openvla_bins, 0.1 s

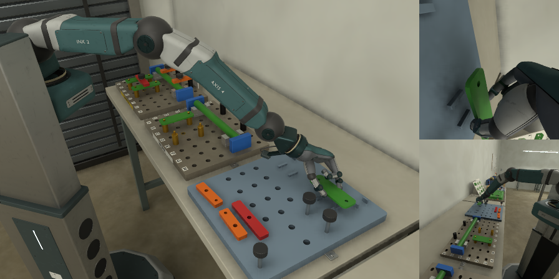R 320 130 884, 35 93 -9, 88 -30 36, 23, tips 16 22 124, 16 75 125, 6 43 70. Base. Camera 1529, -6 -84 -54

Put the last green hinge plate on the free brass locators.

125 119 127 128 126 127 21 128 128 128 128 128 128 128 128 128 128 128 128
